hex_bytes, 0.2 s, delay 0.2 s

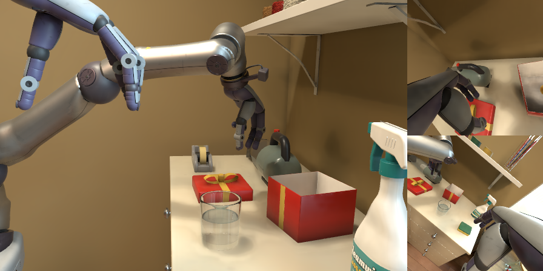R -151 50 462, 0 100 0, 99 0 17, 106, tips 16 -12 136, 28 115 137, 5 116 138, -18 116 134. L 106 203 896, -11 99 -11, -57 -15 -81, 46, tips 16 -20 137, 25 -82 138, 5 -82 138, -11 -30 88. Camera 354, 0 20 98, 100 -1 0

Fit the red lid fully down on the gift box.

8008008008008008000008008008008008008008008008008008008006F87967FB8F68506A3920800800800800800800800800800800800800
